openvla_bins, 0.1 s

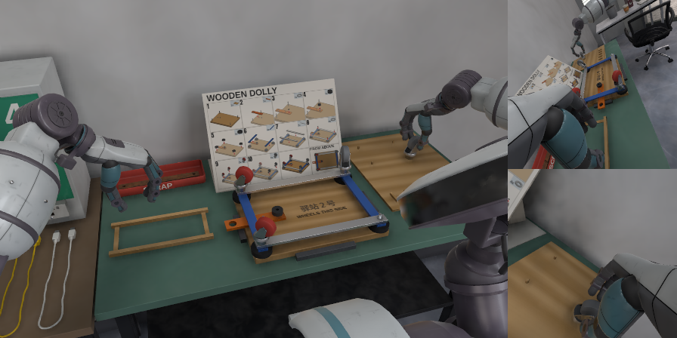R 522 -96 1333, 3 82 57, -30 -54 79, 46, tips 21 25 153, 30 91 155, 6 91 155. L -259 65 897, 3 82 57, -83 34 -45, 42, tips 21 -27 153, 29 -90 155, 5 -89 155. Base. Camera 771, -3 -82 -57

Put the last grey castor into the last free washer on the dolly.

128 129 129 128 128 128 98 128 128 128 128 128 128 128 128 128 128 128 128 128 128 128 90 128 128 128 128 128 128 128 128 128 128 128 128
